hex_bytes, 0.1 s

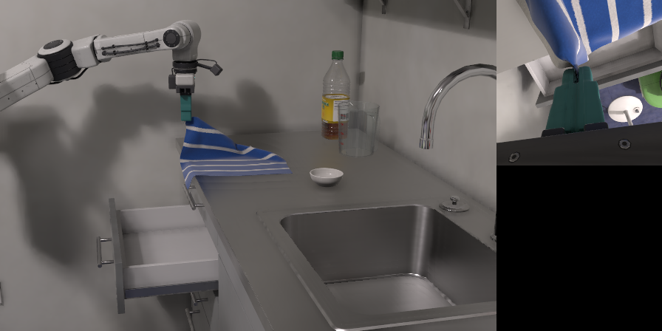R -171 413 1853, 0 100 0, 5 0 -100, 3. Camera 1452, 0 29 96, 100 0 0

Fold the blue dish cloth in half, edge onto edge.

79E81881E7FE8007C7F44
